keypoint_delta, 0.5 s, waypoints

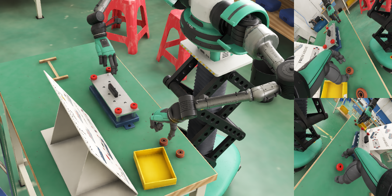R -120 1026 1507, 1 100 0, 48 0 -88, 76, tips 15 3 124, 24 92 126, 6 96 125, -10 40 66, -22 39 60. L 111 999 1062, 0 100 0, 64 0 -77, 44, tips 15 -18 124, 24 -76 125, 6 -76 125, -10 -41 66, -22 -39 59. Base. Camera 1053, 3 62 78, 100 -5 0

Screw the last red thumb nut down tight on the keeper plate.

R500508500515501472485501528t500514500i500485500m500480500r500500500l500500500 L500500500503500497498500504t500500500i500500500m500500500r500500499l500500499 B500500500
